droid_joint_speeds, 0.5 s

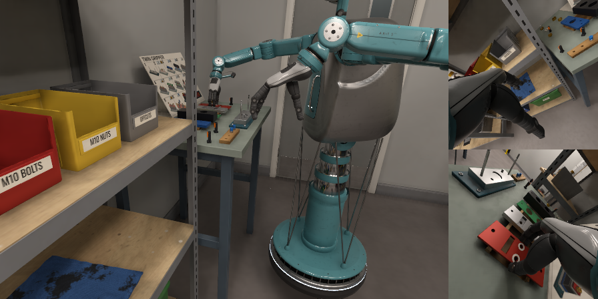R joints 89 45 -99 63 129 -59 -77, 565 -274 874, 0 0 -100, 20 98 0, 51, tips 15 11 125, 23 77 125, 7 77 125. L joints 98 121 -84 137 83 -59 19, 319 449 1023, 0 0 -100, -100 0 0, 96, tips 15 12 123, 21 -106 124, 4 -106 125. Torso joints 293. Base. Camera 403 1172 1210, 7 -92 -37, -100 -8 3

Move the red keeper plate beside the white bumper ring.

[0.03, 0.02, 0.00, 0.03, -0.01, -0.02, 0.03, 0.72, 0.002, 0.014, -0.005, -0.001, -0.012, -0.003, -0.001, -0.010, -0.002, 0.00, 0.00, 0.00, 0.00, 0.00, 0.00, 0.00, 0.00, 0.000, 0.000, 0.000, 0.000, 0.000, 0.000, 0.000, 0.000, 0.000, 0.000, 0.000, 0.000, 0.000]
